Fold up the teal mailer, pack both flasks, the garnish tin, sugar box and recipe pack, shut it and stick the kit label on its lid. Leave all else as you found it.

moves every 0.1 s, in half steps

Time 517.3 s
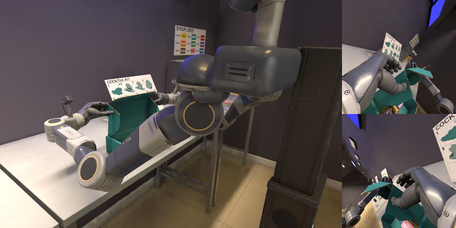C518 R477567517465507407408481533041t515518624i521574625m504574626r487574622l473577609e572581501 L438568472588508547544520413040t515481625i521426625m504426625r488426622l473424609e461578372

R509504491502504500500 L509500493500498500500
R515506488504506502500t500501501 L511502489502496502500t501497500
R516506486505504507500 L513504487506498505500
R511506487507502509500 L513506489507500507500
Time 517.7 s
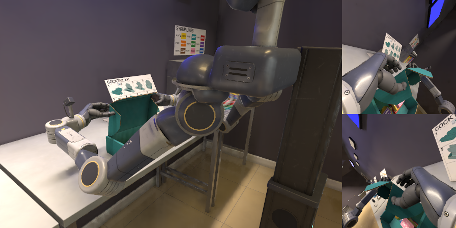C518 R479568515462509408409478535039t515520625i521574625m504574626r487574622l473577609e575585498 L440569470587509548545522414038t515479624i521426625m504426625r488426622l473424609e463580370

R509506489507500509500 L511506491507500509500t501499500
R509506489507500509500 L511506491509500509500
R511506489509500511500 L511508491509500509500t499501500
R511508489509500511500t499499499 L513508489509500511500
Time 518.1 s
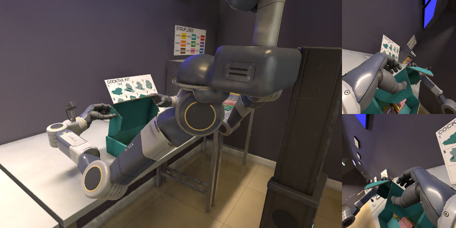C518 R481570513462511408411469534039t516520625i521574625m504574626r487574622l473577609e576587496 L442570468587511549543530415037t516478624i521426625m504426625r488426622l473424609e464583369

R511508489509500511500e507504495 L513508489511500511500
R513508487511500511500t499499499 L513508487511500511500t499502500
R514508485511500511500 L515508490511500511500
R513508487511500513500t498500500 L515508490511500513500
